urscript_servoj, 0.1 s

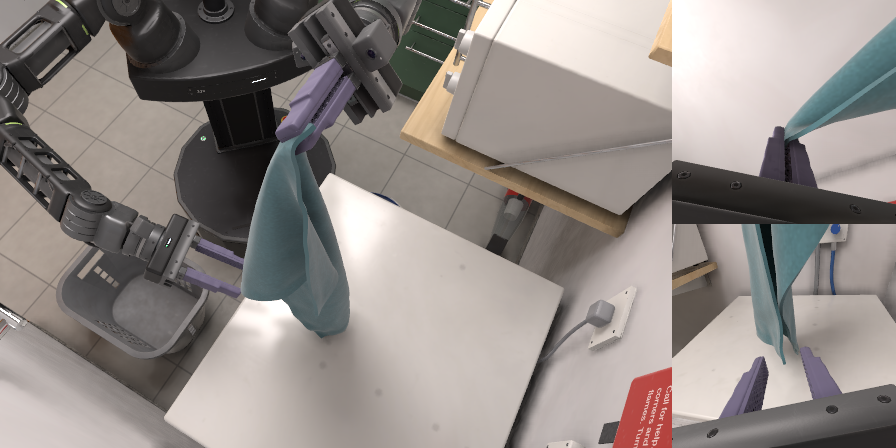R joints 53 75 79 88 -47 34 123, 697 -70 988, 48 78 -39, 87 -48 12, 41. L joints -32 35 -38 56 -73 -38 125, 779 45 1471, 77 -59 24, 56 46 -69, 3. Torso joints 548. Camera 1028 4 1810, -42 13 -90, 27 96 1
servoj([0.9251, 1.3077, 1.3723, 1.5325, -0.8124, 0.5876, 2.1410]) # right
rq_move(159) # right
servoj([-0.5540, 0.6174, -0.6578, 0.9694, -1.2716, -0.6651, 2.1823]) # left
rq_move(248) # left
set_torso([0.548])

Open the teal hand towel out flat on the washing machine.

servoj([0.8682, 1.3375, 1.3550, 1.4906, -0.8611, 0.5681, 2.1721]) # right
rq_move(163) # right
servoj([-0.5533, 0.6183, -0.6579, 0.9676, -1.2720, -0.6663, 2.1820]) # left
rq_move(255) # left
